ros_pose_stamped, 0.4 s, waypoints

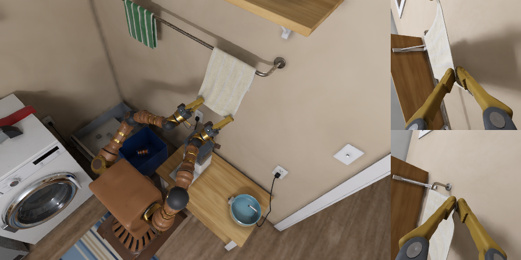R 518 -245 1190, 68 -40 61, 67 0 -74, 2. L 518 -76 1189, 76 -37 53, 57 0 -82, 2. Camera -89 -499 1998, 46 34 -82, 65 -76 5
right_pose: {position: {x: 0.5179, y: -0.2451, z: 1.1904}, orientation: {x: -0.149, y: 0.414, z: -0.692, w: 0.572}}
right_gripper: {position: 0.0017}
left_pose: {position: {x: 0.5178, y: -0.0759, z: 1.1888}, orientation: {x: -0.200, y: 0.440, z: -0.678, w: 0.554}}
left_gripper: {position: 0.0016}

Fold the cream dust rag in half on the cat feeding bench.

right_pose: {position: {x: 0.5124, y: -0.2455, z: 1.1966}, orientation: {x: -0.146, y: 0.411, z: -0.692, w: 0.575}}
right_gripper: {position: 0.0000}
left_pose: {position: {x: 0.5177, y: -0.0761, z: 1.1888}, orientation: {x: -0.200, y: 0.440, z: -0.678, w: 0.554}}
left_gripper: {position: 0.0000}
